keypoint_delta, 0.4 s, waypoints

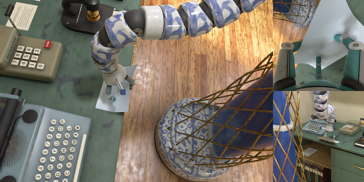R 44 861 412, 31 95 -3, -95 31 7, 78, tips 0 -34 147, 48 27 146, -45 26 146. Camera 1664, 11 90 42, 99 -12 0

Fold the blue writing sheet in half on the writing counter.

R500504500504499500496501500i497501502m495502501
